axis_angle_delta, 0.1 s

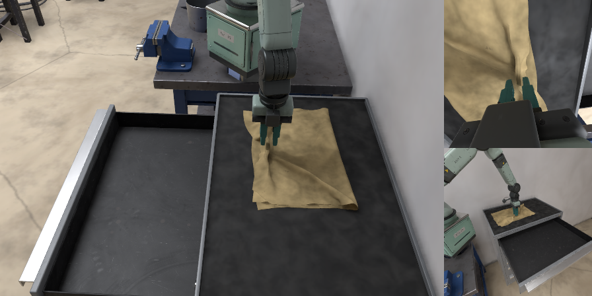R 385 -331 153, 0 0 -100, -70 -71 0, 20. Camera 885 -938 850, -55 48 -68, 67 75 0

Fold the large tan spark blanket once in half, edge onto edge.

position: 0.1 0.1 -1.8; rotation: 0.54 0.84 0.01 0.1
